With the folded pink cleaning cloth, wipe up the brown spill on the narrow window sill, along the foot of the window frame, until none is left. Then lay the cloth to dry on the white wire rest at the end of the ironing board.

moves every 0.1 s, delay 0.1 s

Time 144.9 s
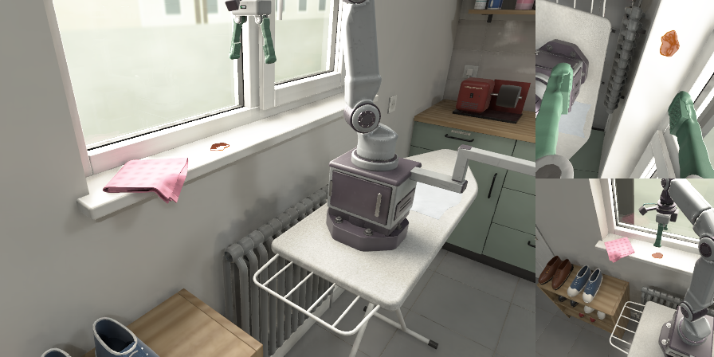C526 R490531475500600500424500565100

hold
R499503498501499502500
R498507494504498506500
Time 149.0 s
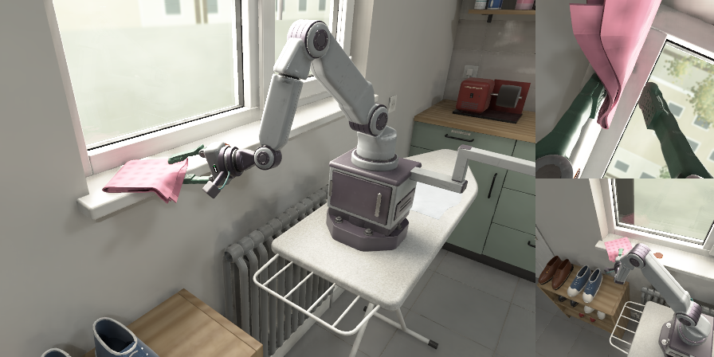C526 R446585440408525530474404500024

hold
hold
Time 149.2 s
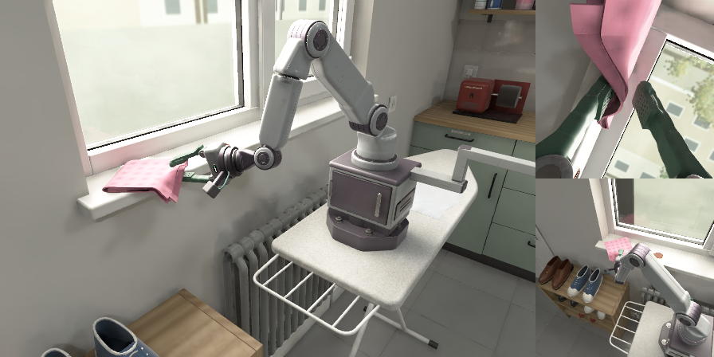C526 R446585440408525530473404500019

R503500503500501500500
R509501509500502498500
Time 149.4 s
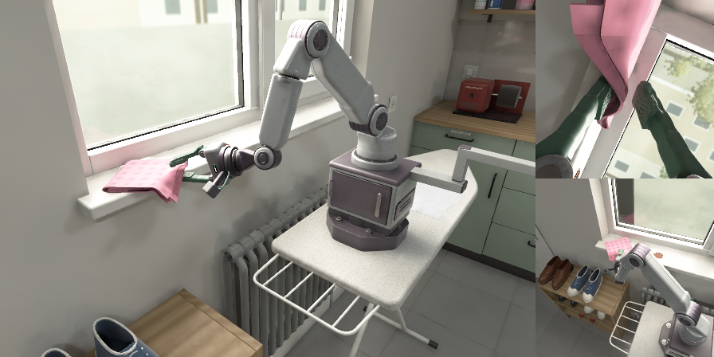C526 R446585441408525530474404500019

R513501514500505496500
R513501515500509493500
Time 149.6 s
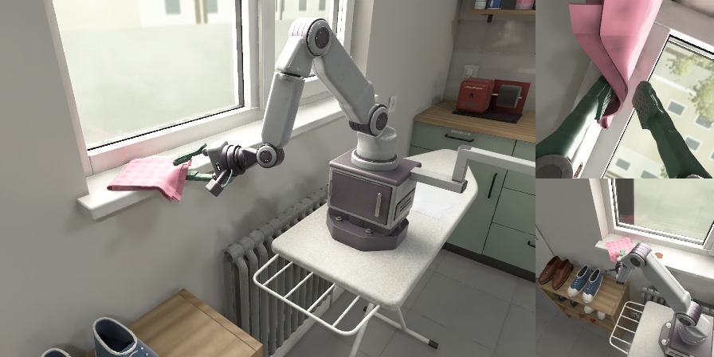C526 R449585443409527532472404500019

R513501513499512491500
R514502513498514490500
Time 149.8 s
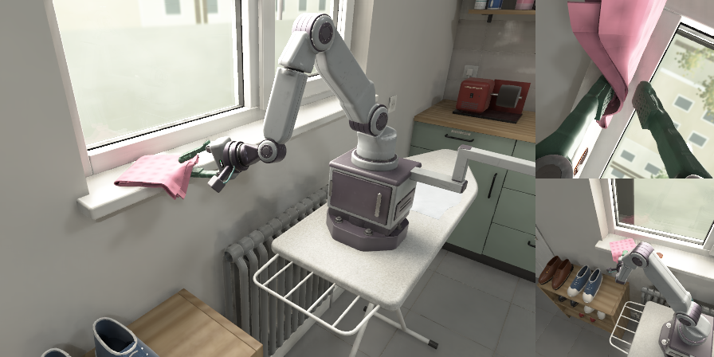C526 R451585446413532539467406503019

R514503513498515490500
R514503514497516489500
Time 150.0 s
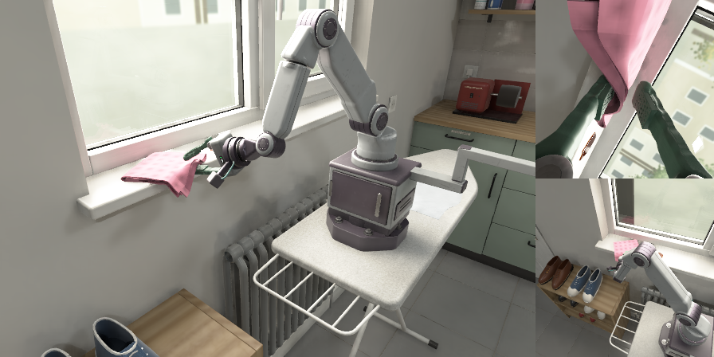C526 R454585449420537547462408508019

R514503514496517489500
R513503515495517489500
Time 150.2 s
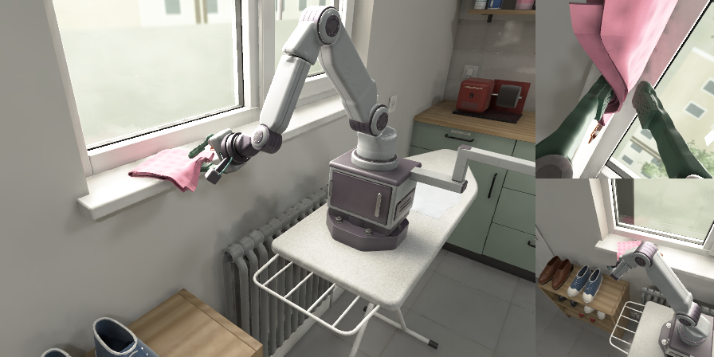C526 R457584452429543555457411514019

R511504517495516489500
R510504518494517490500
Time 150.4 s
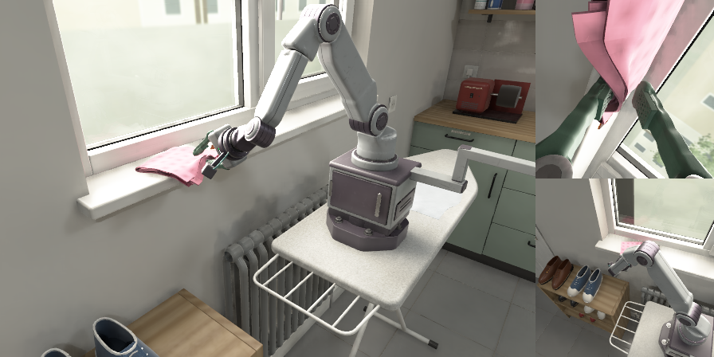C526 R459584455439550562453415522019

R511503520493517490500
R513503521492515489500
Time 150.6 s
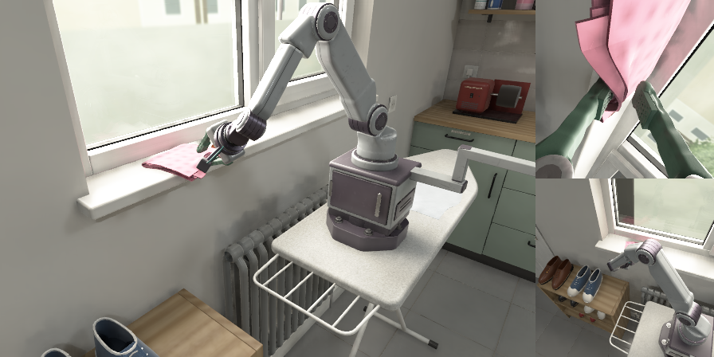C526 R461583458450555567451419530019

R516504523492512488500
R518504525491508488500
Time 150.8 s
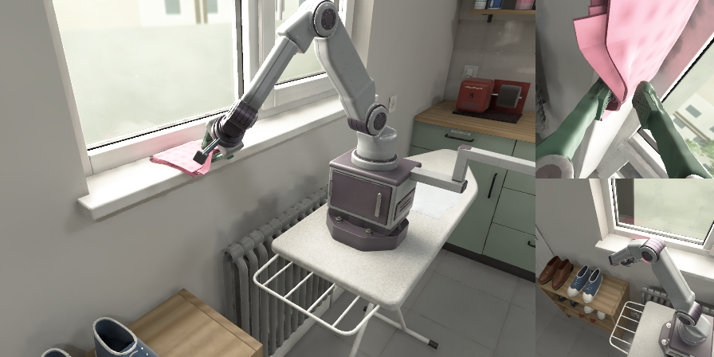C526 R464583463461562568448424539019

R520504527491504489500
R522505527493502493500
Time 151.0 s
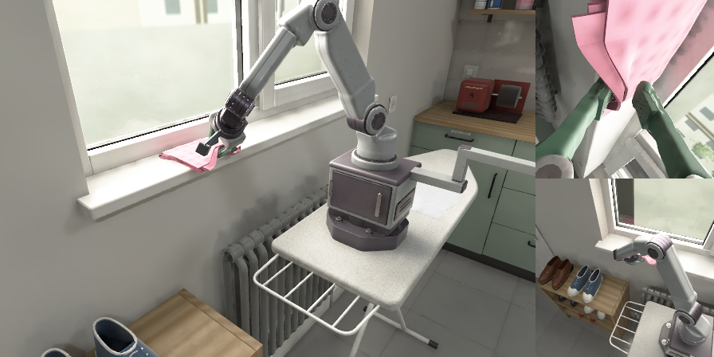C526 R468582468468569565444431546019

R521506525496502496500
R519505522
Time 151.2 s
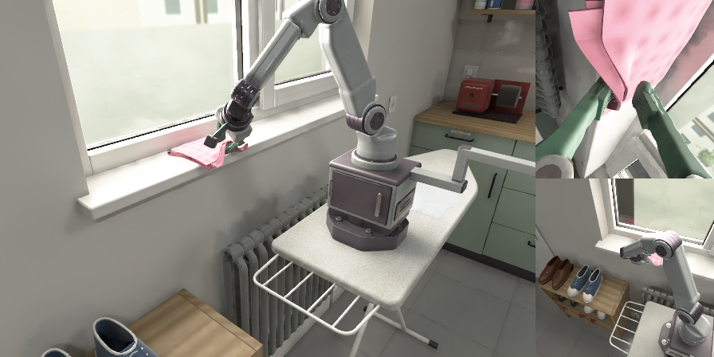C526 R472582473470571563442434548019

R514505516
R506504508
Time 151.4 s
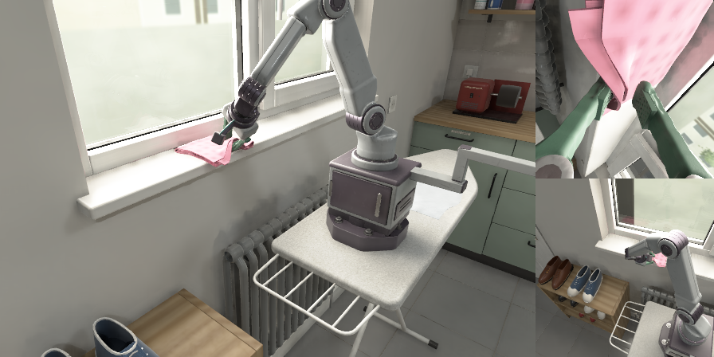C526 R475582477471572563442434548019

R498503498
R491503489
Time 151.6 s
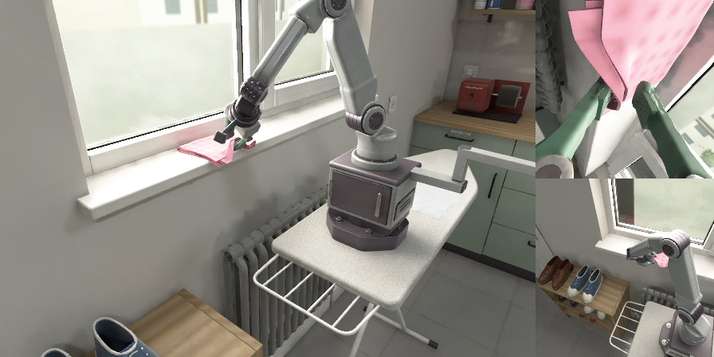C526 R476582478472572563442435549019

R484503481
R479502476
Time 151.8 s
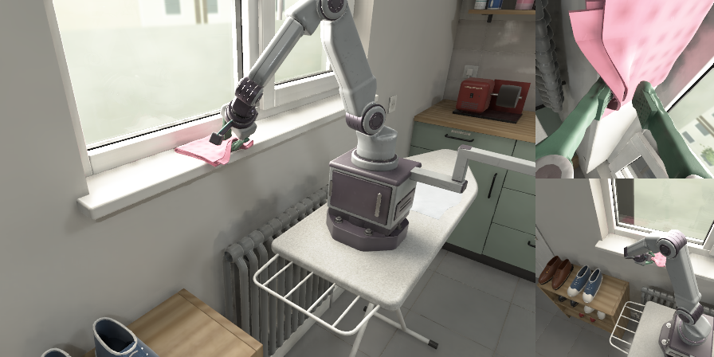C526 R473582475473572564442435549019

R478502474
R478502474
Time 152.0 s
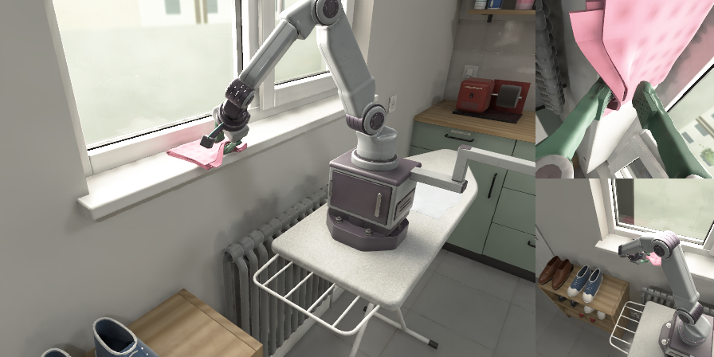C526 R469582470474572564442435549019

R479502476
R481502479
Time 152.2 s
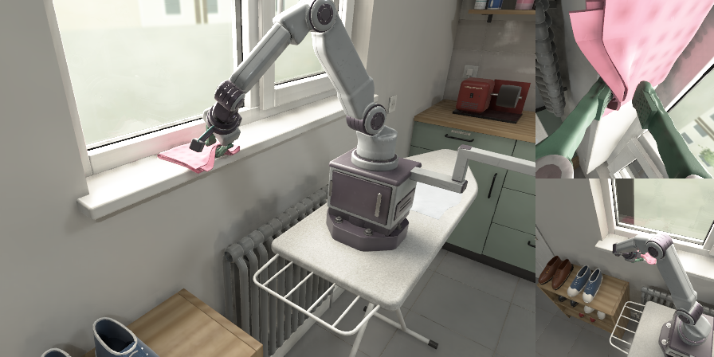C526 R464582464474572564442435549019

R485502483
R489502487
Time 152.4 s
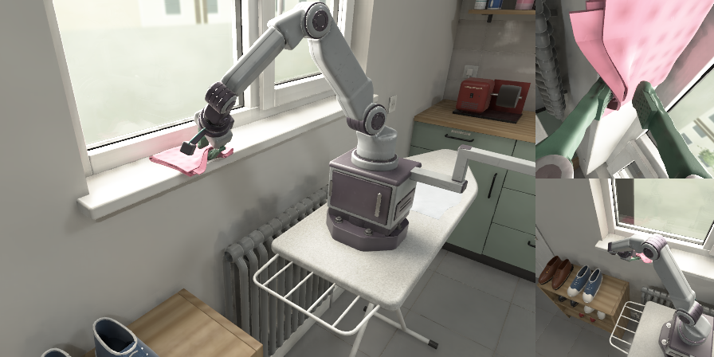C526 R461582460474572564442435549019

R493502491
R496502495
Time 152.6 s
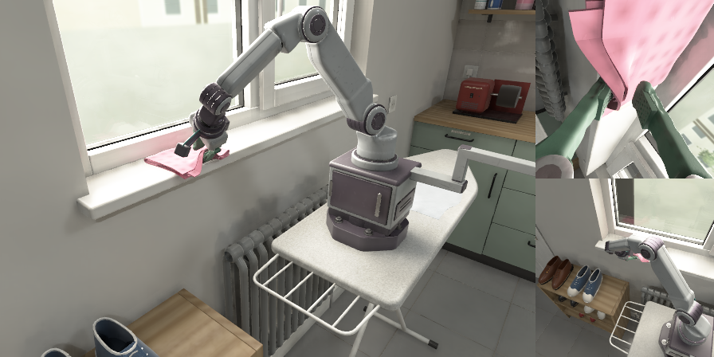C526 R459582458473572564442435549019

hold
hold
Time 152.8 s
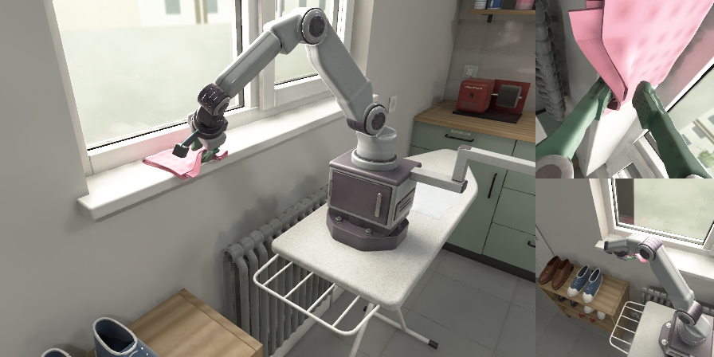C526 R458582457473572563442435549019

hold
R504492497498501499500
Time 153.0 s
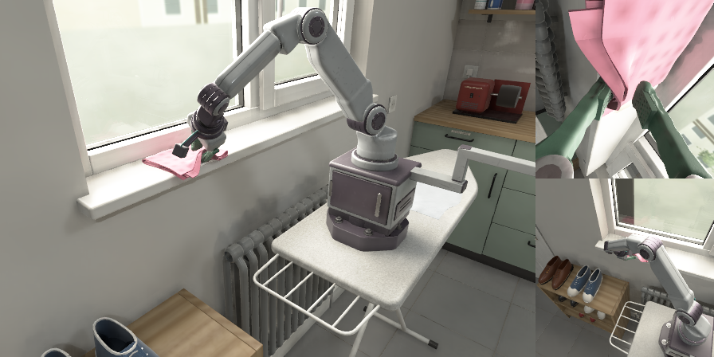C526 R458582457473572564442435549019

R508484493497503498500
R511478490497506498500
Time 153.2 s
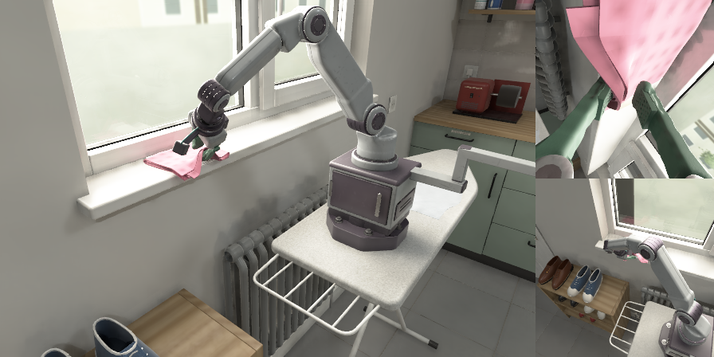C526 R460579456475574562442437551019

R515475488498508498500
R520476485497510497500
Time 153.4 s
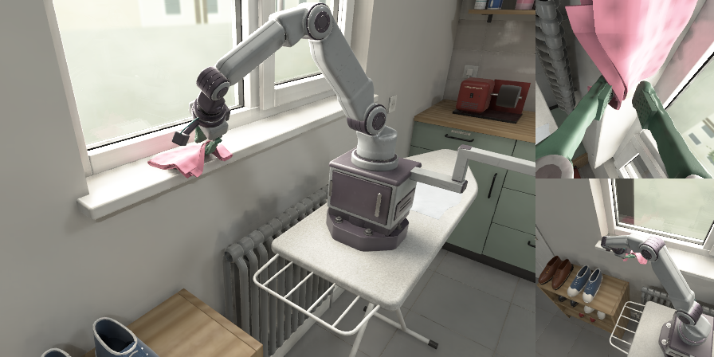C526 R462574454479576562444439555019

R524480483497512496500
R526485482496513496500
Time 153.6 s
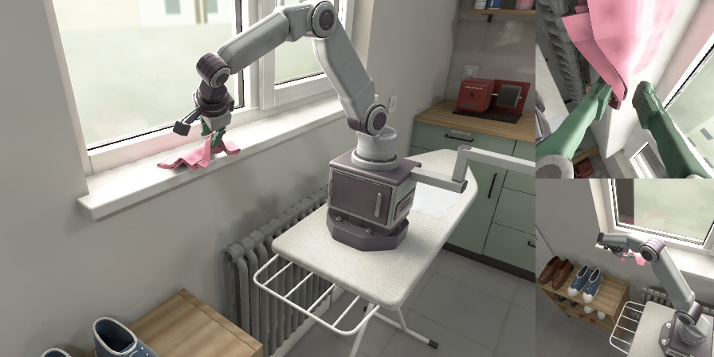C526 R467569450486578561447442561019

R526491482496514497500
R524494484497513498500
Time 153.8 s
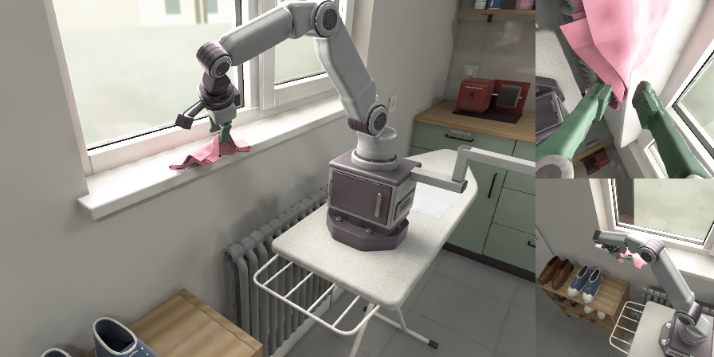C526 R473566446494580560452445568019

R520497487497512498500
R516498489497510498500
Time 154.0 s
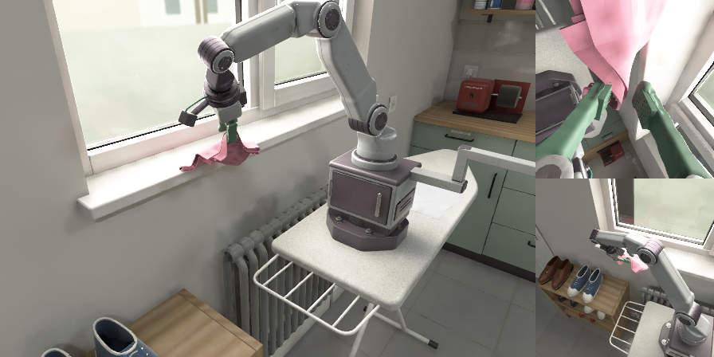C526 R478565443501581559458447574019

R512498491498507498500
R507499495499504499500
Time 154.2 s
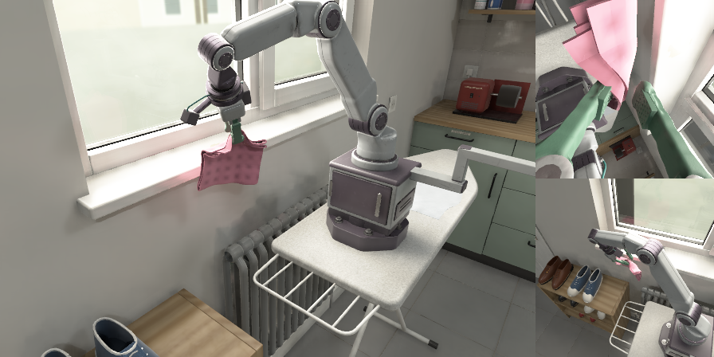C526 R481565441506582557462449578019

hold
R500500500
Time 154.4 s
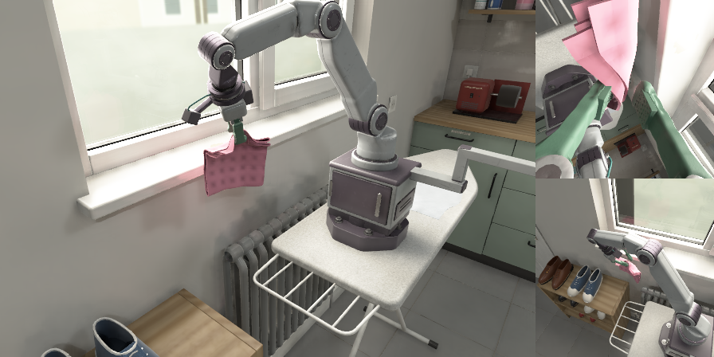C526 R483565440508582556464450579019

hold
R500500500500501500500
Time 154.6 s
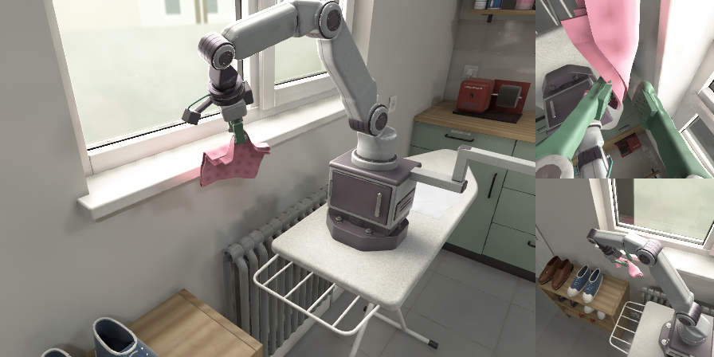C526 R483565440508582556464450579019

R504504500500505500500
R509507499500509500500
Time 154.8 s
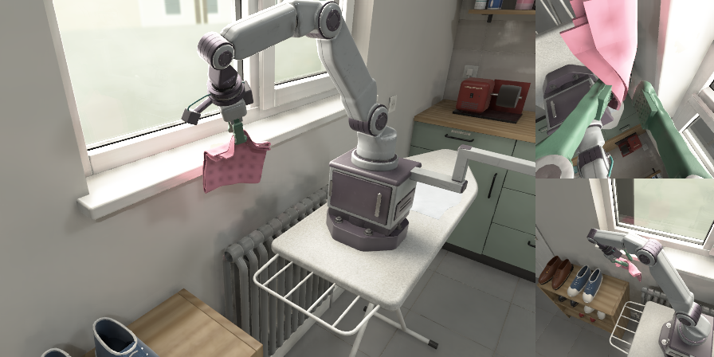C526 R483565440509582556465450579019

R513510499500512500500
R515512499500515500500
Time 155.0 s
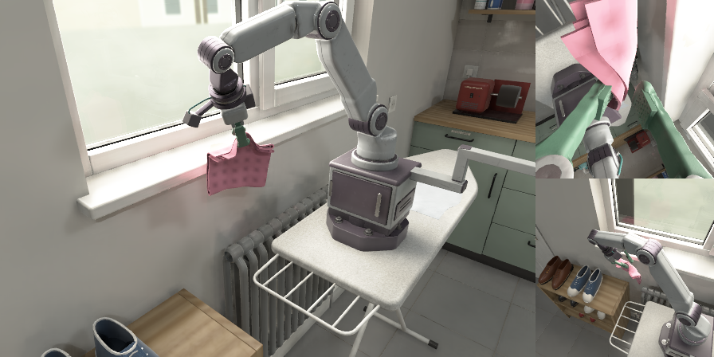C526 R485567440513582555472450582019

R517514499500517500500
R519515499500518500500
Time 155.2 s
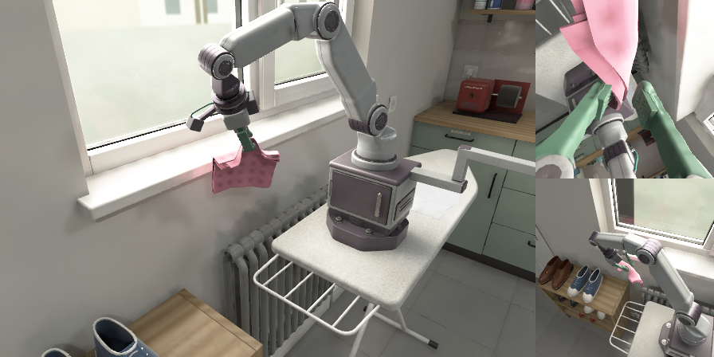C526 R489570439520582553482450585019

R521516499500518500500
R522517499500517500500
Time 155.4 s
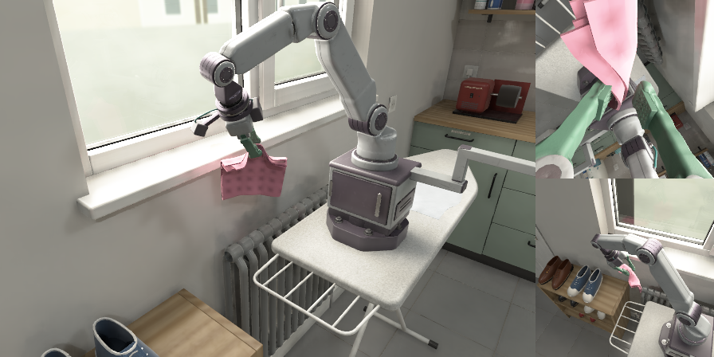C526 R493573439527582550494450586019

R522518499500517500500
R523518500500518499500
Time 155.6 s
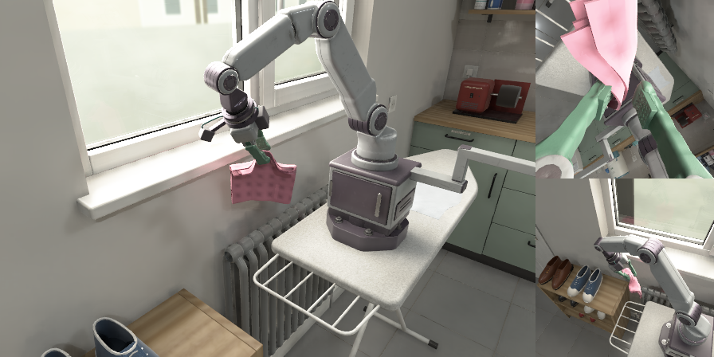C526 R498577439533582546505449586019

R525520501500518499500
R526522502501517500500
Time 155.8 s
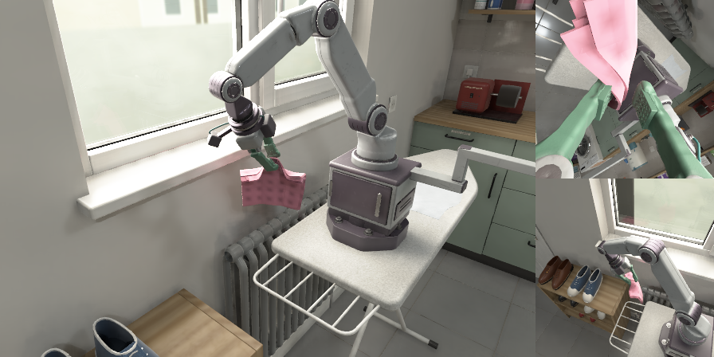C526 R503582439540582541517449585019

R528524503501517500500
R530526504500517500500
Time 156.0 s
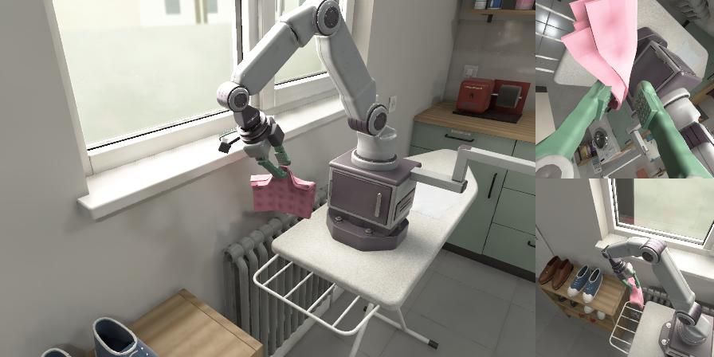C526 R509587440545582537528448581019

R530528504501517499500
R528530504502516498500
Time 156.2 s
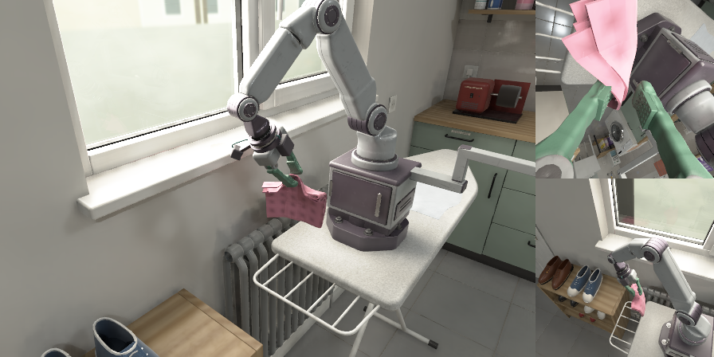C526 R516593441549581531538448577019

R526531503503515498500
R523532502503513498500
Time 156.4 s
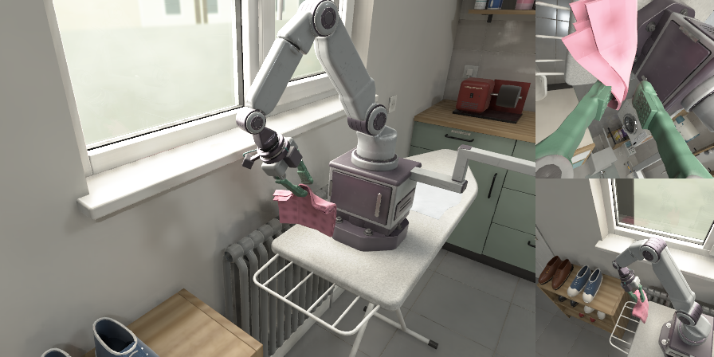C526 R522600442554580526546446570019

R516533497502509498500
R508534491501505499500
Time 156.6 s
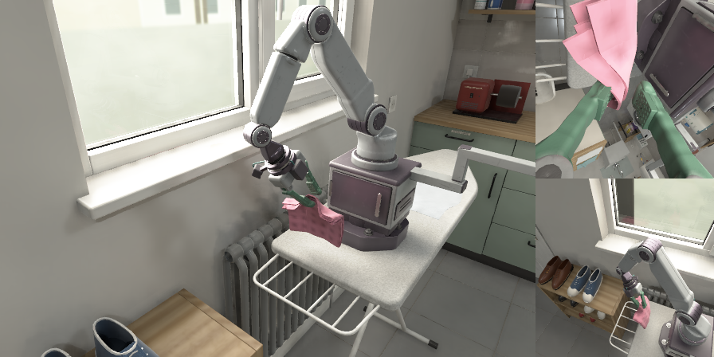C526 R527607442558578523551443564019

R499531486501502499500
R492527482
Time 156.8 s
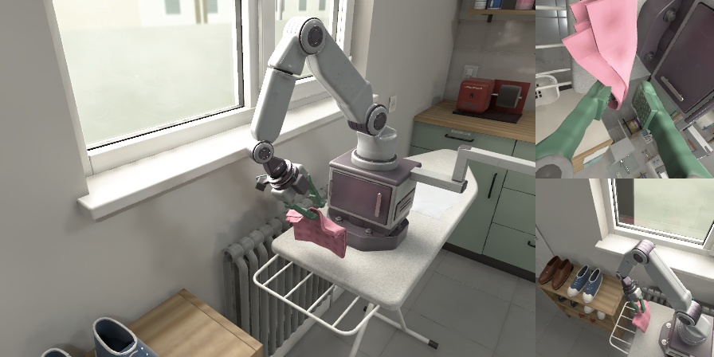C526 R528615440559577522552442562019

R487524480501500500500
R483521480
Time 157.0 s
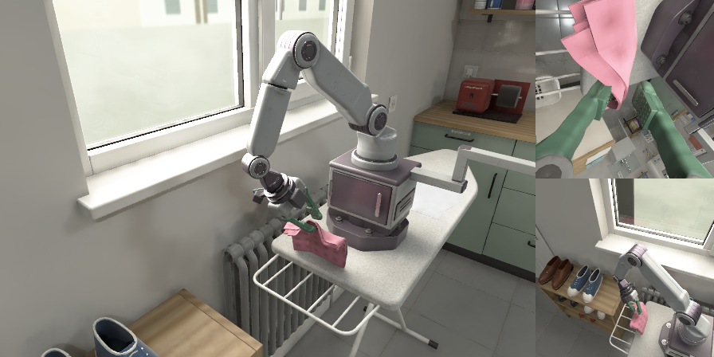C526 R526621435560577523552441562019

R481519479500500500500
R481519479500500500500
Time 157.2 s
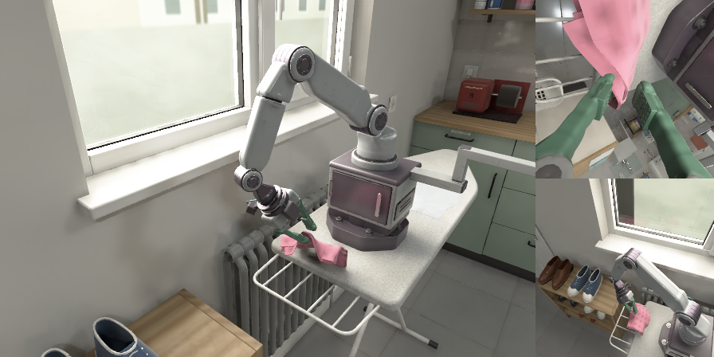C526 R522625431560576524552440561019

R482519480501500500500
R482519480501500499500
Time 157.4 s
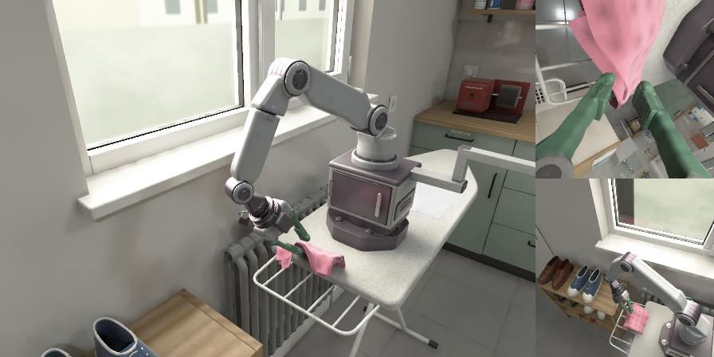C526 R518629426560576524552440561019

R484518481501500499500
R486518484501500499500
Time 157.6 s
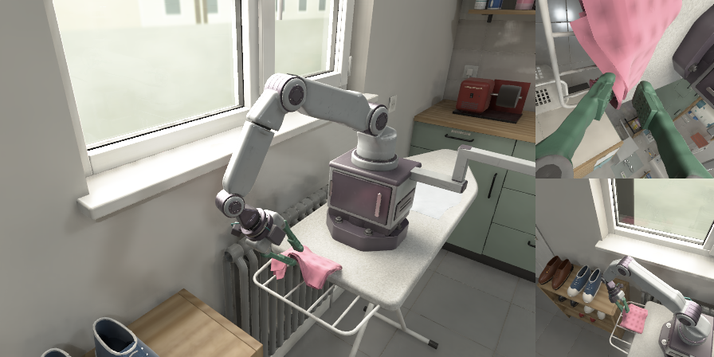C526 R514634422561575525551439560019

R488518486
R490518488501500500500
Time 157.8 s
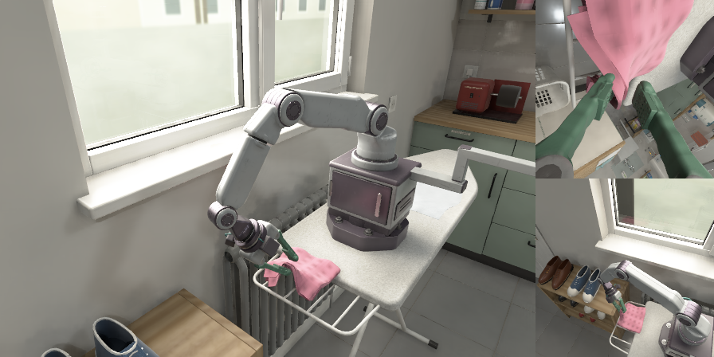C526 R511638418562574526550437560019

R492517490501500500500
R494516492500500499500
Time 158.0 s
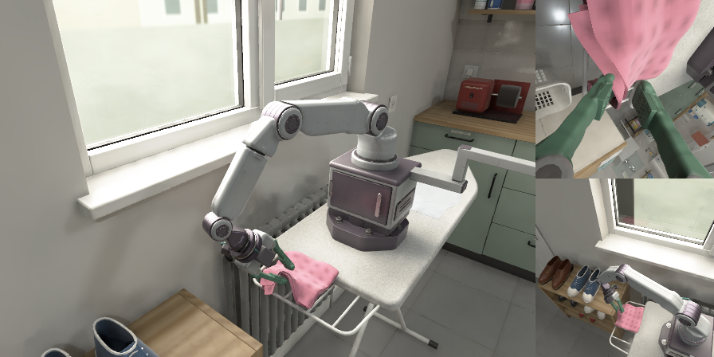C526 R509641416562574527550437559019

R496513495
R497511497500500500500
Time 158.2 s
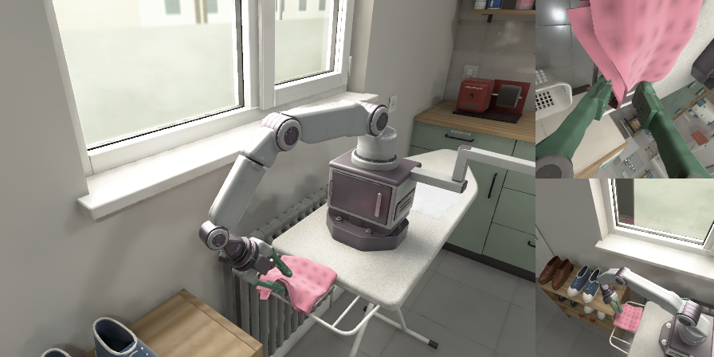C526 R508645414563573527549436559019

R498508499501500500500
R499505499
